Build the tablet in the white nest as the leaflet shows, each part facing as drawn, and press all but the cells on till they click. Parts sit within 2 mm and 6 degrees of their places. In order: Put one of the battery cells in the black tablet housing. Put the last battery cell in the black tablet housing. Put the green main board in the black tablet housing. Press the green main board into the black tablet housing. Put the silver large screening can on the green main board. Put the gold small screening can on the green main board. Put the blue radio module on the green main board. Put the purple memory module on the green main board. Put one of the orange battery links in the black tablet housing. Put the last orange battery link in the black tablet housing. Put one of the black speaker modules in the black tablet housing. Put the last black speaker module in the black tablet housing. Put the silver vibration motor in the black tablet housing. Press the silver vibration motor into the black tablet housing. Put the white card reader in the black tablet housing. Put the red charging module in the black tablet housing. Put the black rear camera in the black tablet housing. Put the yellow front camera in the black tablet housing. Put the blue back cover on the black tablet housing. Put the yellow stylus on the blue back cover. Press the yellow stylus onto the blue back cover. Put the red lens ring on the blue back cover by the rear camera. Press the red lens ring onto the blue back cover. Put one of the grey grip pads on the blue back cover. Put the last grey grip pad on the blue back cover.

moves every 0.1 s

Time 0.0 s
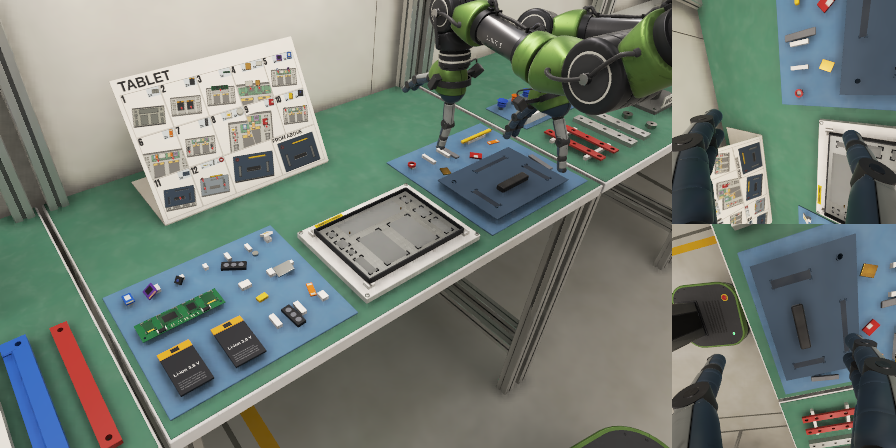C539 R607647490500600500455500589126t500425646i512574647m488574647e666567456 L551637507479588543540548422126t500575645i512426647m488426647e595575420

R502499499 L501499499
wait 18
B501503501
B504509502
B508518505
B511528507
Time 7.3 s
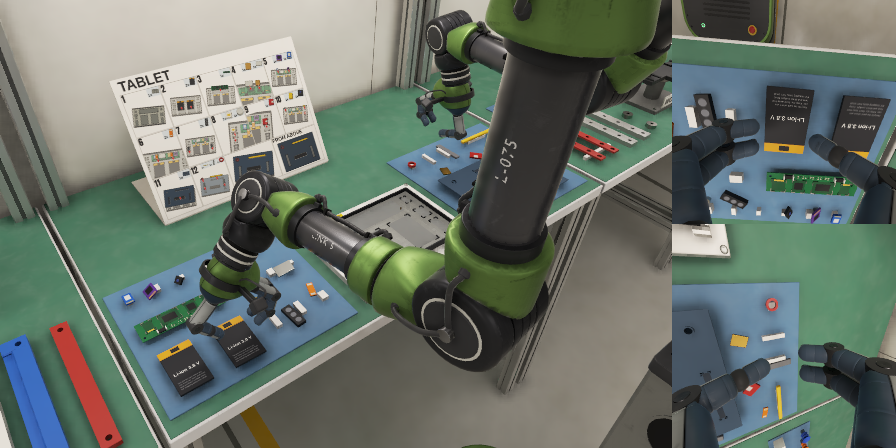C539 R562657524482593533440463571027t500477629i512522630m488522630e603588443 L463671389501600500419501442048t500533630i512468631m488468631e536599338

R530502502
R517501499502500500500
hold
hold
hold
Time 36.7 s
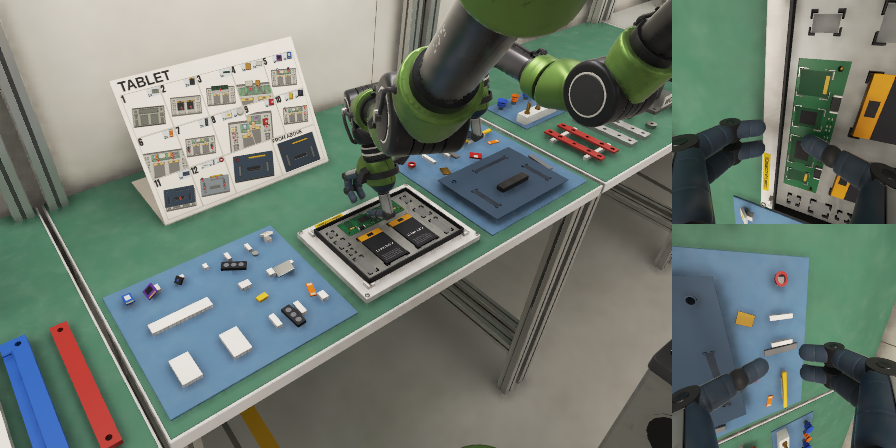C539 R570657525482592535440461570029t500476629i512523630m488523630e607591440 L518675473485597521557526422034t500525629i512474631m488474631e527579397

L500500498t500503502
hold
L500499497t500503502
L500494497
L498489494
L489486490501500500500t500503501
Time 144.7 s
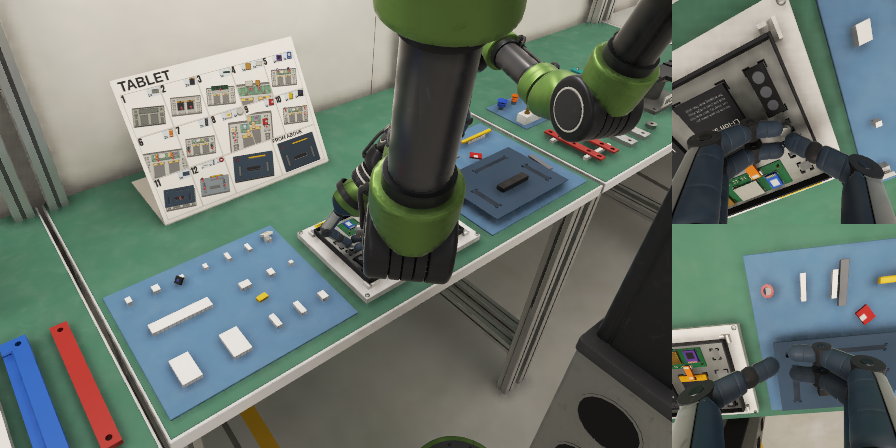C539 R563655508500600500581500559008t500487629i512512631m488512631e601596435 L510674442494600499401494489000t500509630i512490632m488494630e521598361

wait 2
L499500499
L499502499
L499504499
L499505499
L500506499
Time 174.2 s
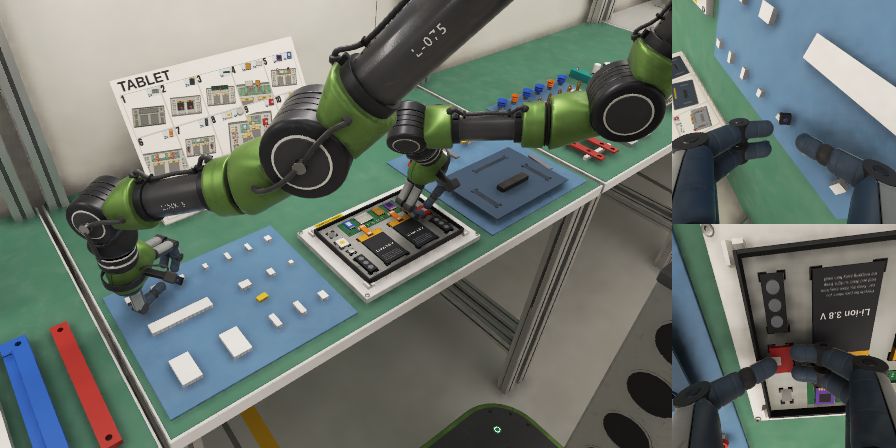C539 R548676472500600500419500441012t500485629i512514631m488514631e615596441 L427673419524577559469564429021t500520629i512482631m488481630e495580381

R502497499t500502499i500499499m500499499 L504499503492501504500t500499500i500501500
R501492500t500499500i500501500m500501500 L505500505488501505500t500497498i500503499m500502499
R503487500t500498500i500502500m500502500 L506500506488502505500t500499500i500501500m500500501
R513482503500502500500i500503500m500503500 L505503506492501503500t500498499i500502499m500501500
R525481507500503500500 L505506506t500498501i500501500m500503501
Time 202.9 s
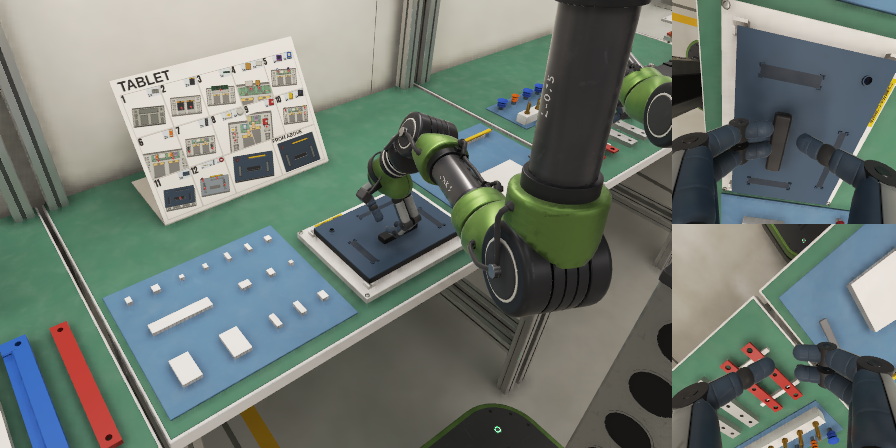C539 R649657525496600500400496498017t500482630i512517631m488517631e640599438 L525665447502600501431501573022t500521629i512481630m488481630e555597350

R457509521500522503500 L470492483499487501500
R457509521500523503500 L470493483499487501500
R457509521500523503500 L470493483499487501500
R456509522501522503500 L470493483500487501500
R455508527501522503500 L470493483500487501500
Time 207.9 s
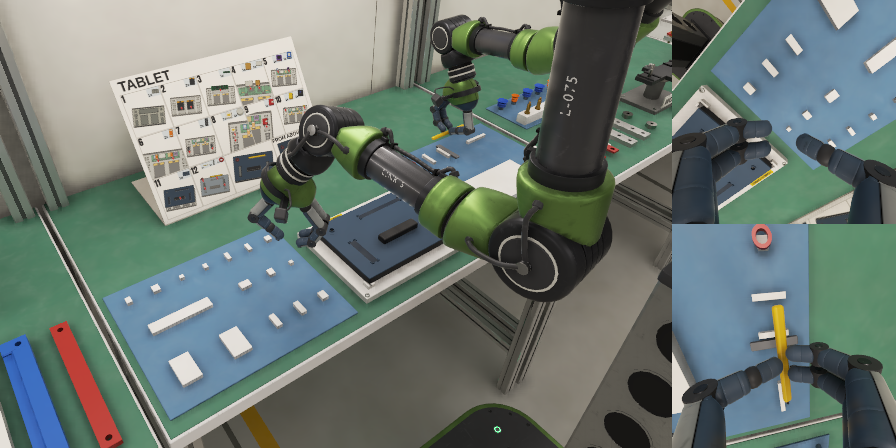C539 R570667537491599513441484579003t500490628i512510631m488510631e612585475 L483655424500600500402500518023t500520629i512480630m488480631e560598359

R449499456
R451499452
R453499449
R456499446t500501500i500496498m500497498
R460499442
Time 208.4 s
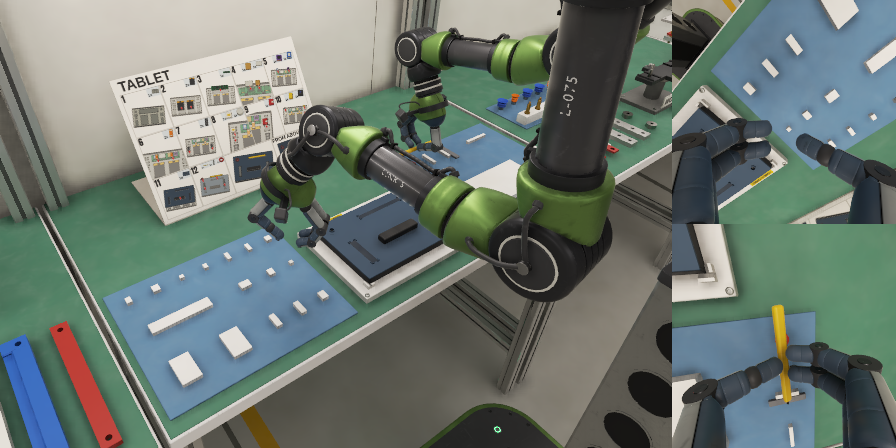C539 R548667517491599513441484579003t500490628i512510631m488510631e605586467 L483655424500600500402500518023t500520629i512480630m488480631e560598359

R465499439
R469499438
R471499438
R473500438
R475500441
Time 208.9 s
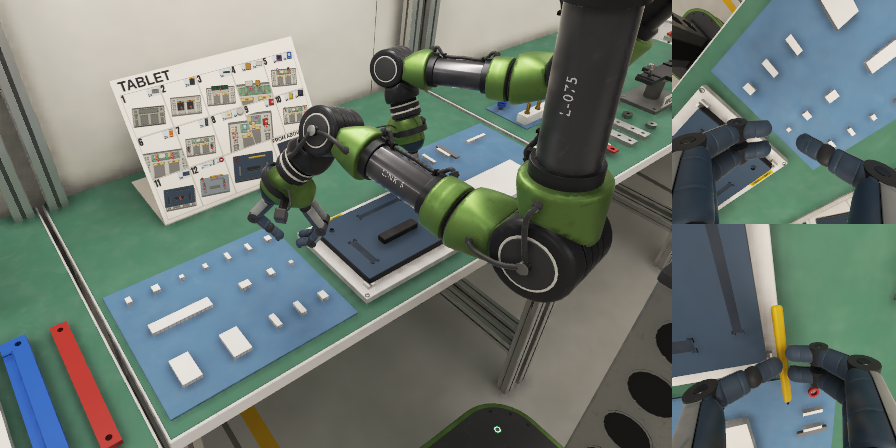C539 R534667491491599513441484579003t500490629i512510631m488510631e602589456 L483655424500600500402500518023t500520629i512480630m488480631e560598359

R479500446499501500500
R483502455
R486505465
R491508477
R495510489
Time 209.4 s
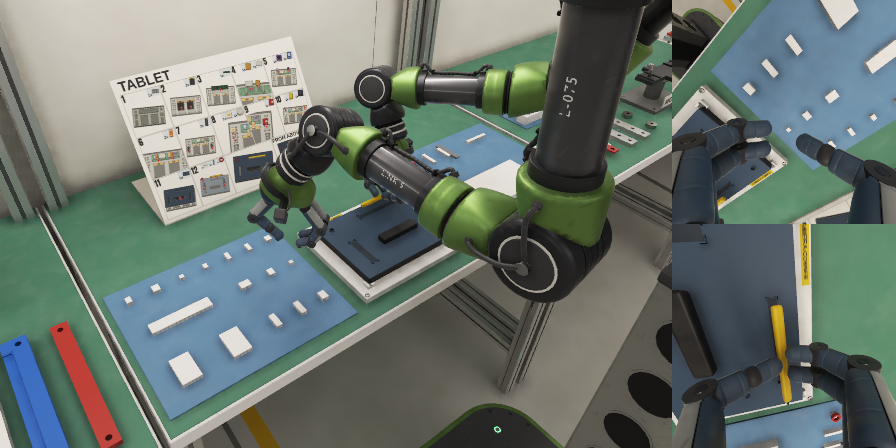C539 R526668473491599513442484580003t500490629i512510631m488510630e599589450 L482655424500600500402500518023t500520629i512480630m488480631e560598359

R499509496
R500505500
hold
hold
hold
R502500500
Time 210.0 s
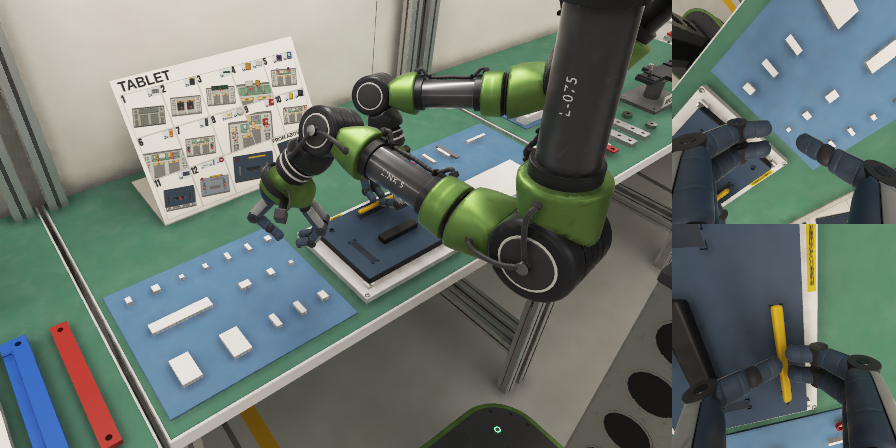C539 R526671472491599512442485580003t500490629i512510631m488510630e598588450 L482655424500600500402500518023t500520629i512480630m488480631e560598359

R502501501
R502503501
R501504501
R501505500
R501506500
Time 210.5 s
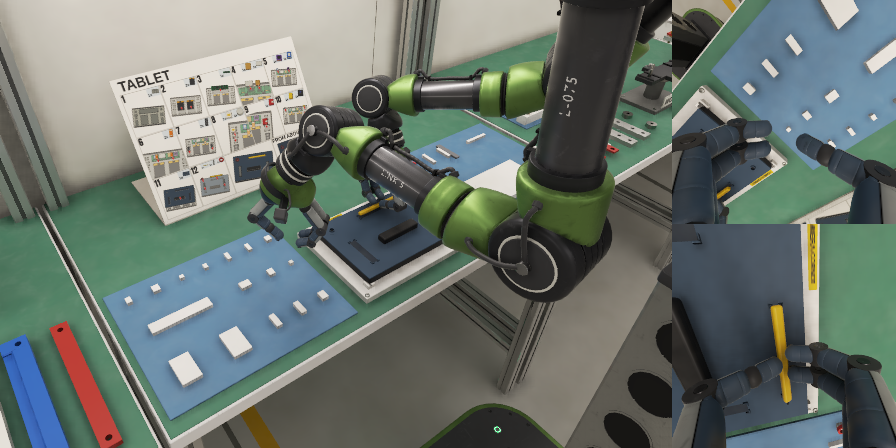C539 R526672472491599512442485580003t500490629i512510631m488510630e597588450 L482655424500600500402500518023t500520629i512480630m488480631e560598359

R502507500
R502505500
hold
R501499500
hold
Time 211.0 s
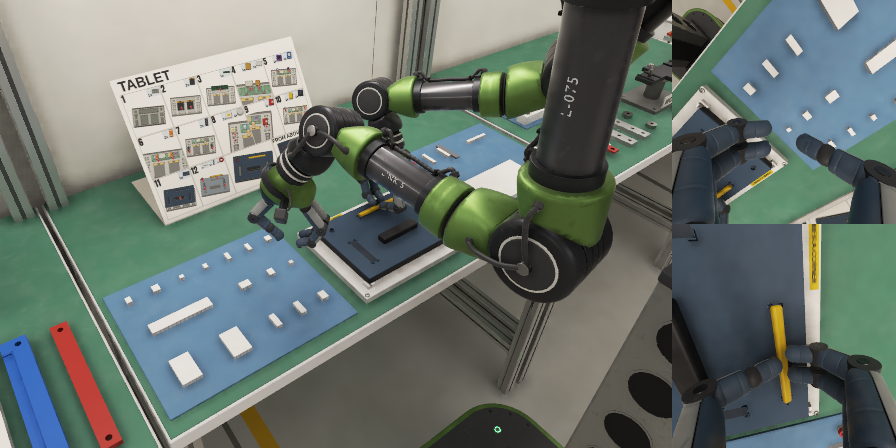C539 R526673472491599512442484580003t500490629i512510631m488510630e597587450 L483655424500600500402500518023t500520629i512480630m488480631e560598359

hold
hold
hold
hold
R502500499501499500500
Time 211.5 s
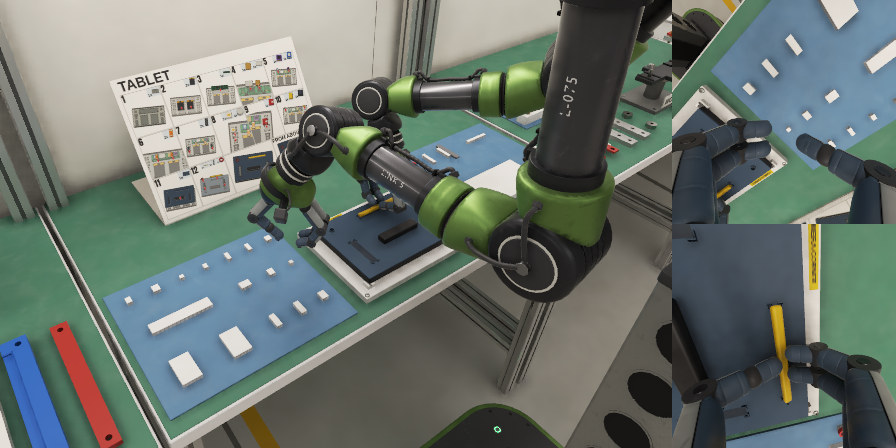C539 R526673472491599512442485580003t500490629i512510631m488510630e597587450 L483655424500600500402500518023t500520629i512480630m488480631e560598359

R502501499
R502501499500498500500
R501502500500497500500
hold
hold
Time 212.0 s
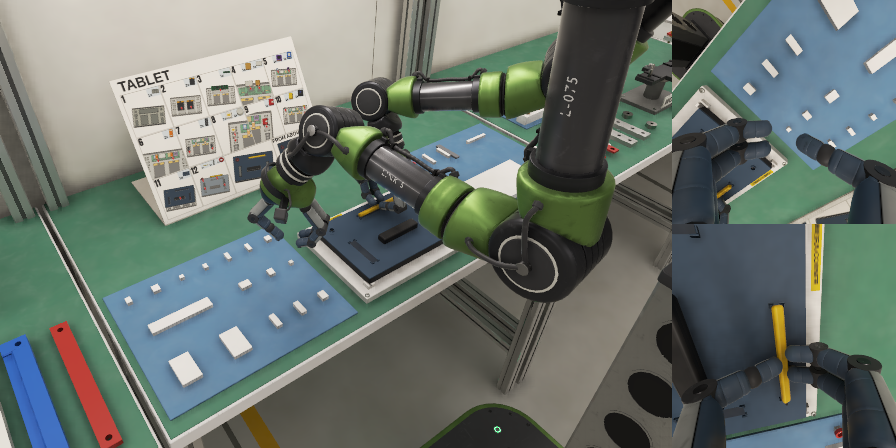C539 R526673472490599513439484578003t500490629i512510630m488510630e597587450 L483655424500600500402500518023t500520629i512480630m488480631e560598359

hold
hold
R502502499499501500500
R502502499499503500500
R502502500499504500500
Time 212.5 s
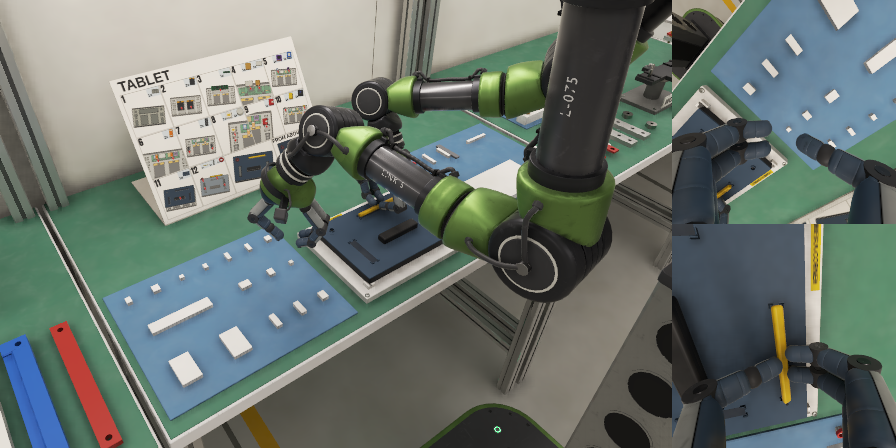C539 R526673472490599512441484579003t500490629i512510630m488510630e597587450 L483655424500600500402500518023t500520629i512480630m488480631e560598359

hold
R502502500500503500500
R502502499500503500500
hold
hold
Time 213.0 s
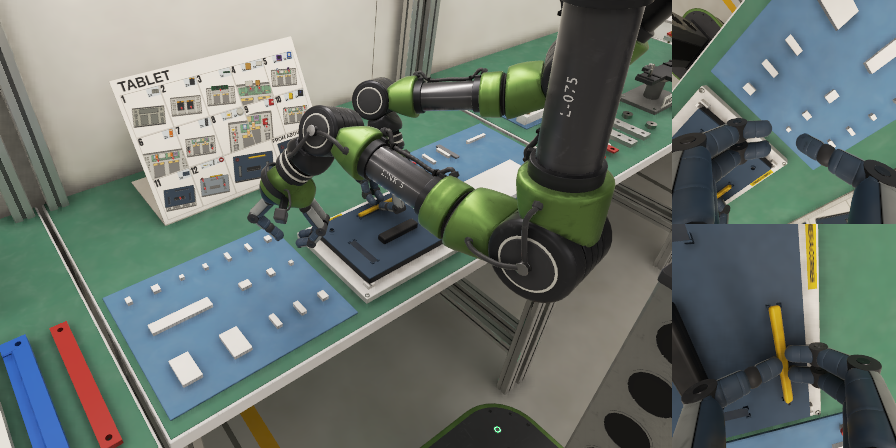C539 R526673472491599512444485581003t500490629i512509630m488511630e597587450 L483655424500600500402500518023t500520629i512480630m488480631e560598359

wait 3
R502502500500499499500
R502502500500498499500
hold
R502502500500499500500
hold
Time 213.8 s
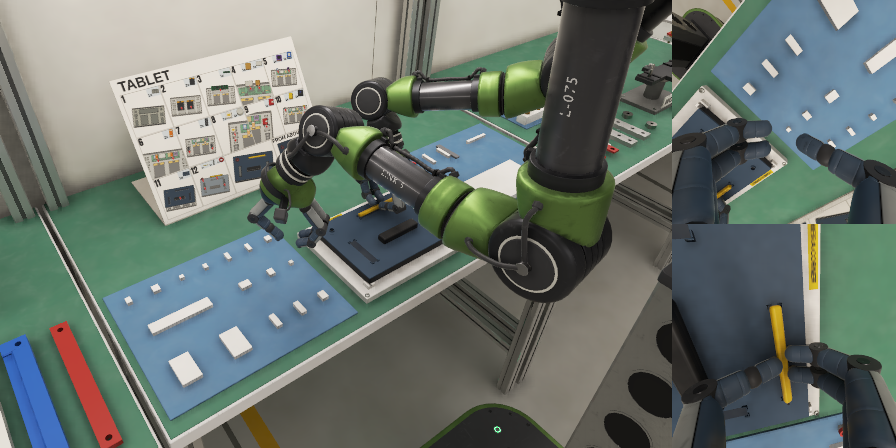C539 R526673472491599512442485580003t500490629i512510630m488510630e596587451 L483655424500600500402500518023t500520629i512480630m488480631e560598359

hold
hold
R502500499t500501500i500499499m500499499
R502495499t500499500i500501500m500501500
R502490499
R499489502t500498500i500501500m500501500
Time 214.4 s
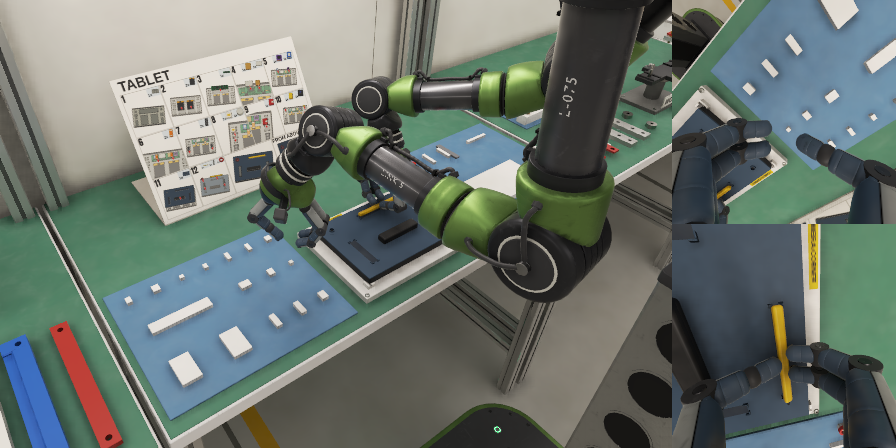C539 R526672472491599512442485580005t500489629i512511631m488511630e597588450 L482655424500600500402500518023t500520629i512480630m488480631e560599359

R497491506t500499500
R497495506
Rt500499500i500501500
R500499501
Rt500499501
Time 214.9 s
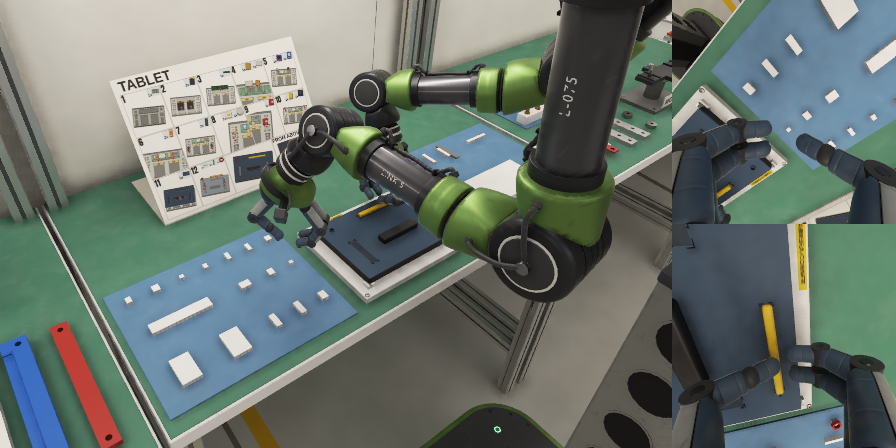C539 R525670474491599512442485580007t500488629i512512631m488512630e596587451 L482655424500600500402500518023t500520629i512480630m488480631e560598359

hold
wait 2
R500499500501500501500
R500501500
R501503500
R501505499
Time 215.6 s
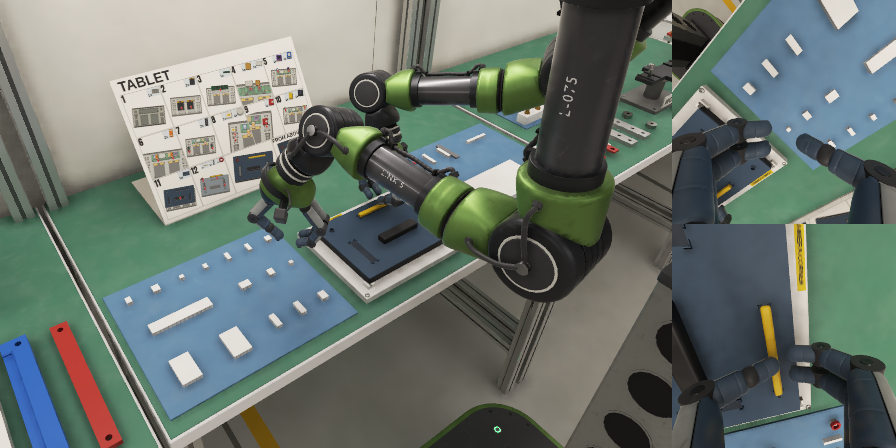C539 R524671474491599513442484580007t500487630i512512631m488512630e596587451 L482655424500600500402500518023t500520629i512480630m488480631e560598359

R501506500
R501507500
R501506500
R501499500t500499501
Rt500498502
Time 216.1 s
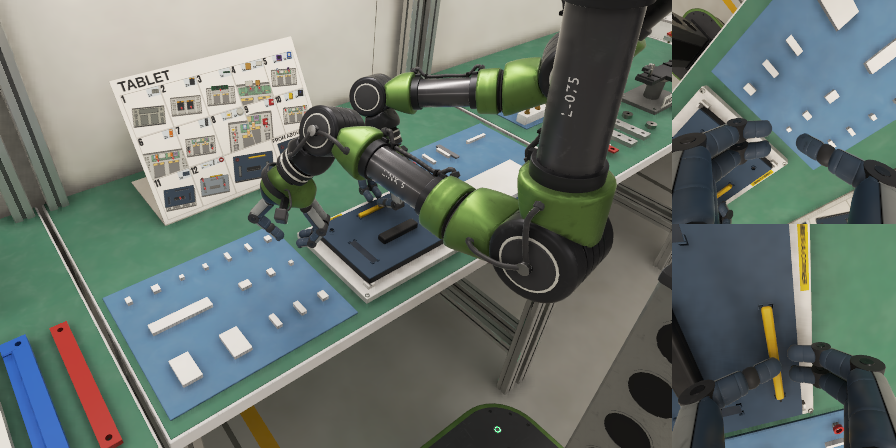C539 R524672474491599513442484580006t500488628i512512631m488512630e596586451 L483655424500600500402500518023t500520629i512480630m488480631e560598359

hold
Rt500498501
Rt500498501
hold
hold
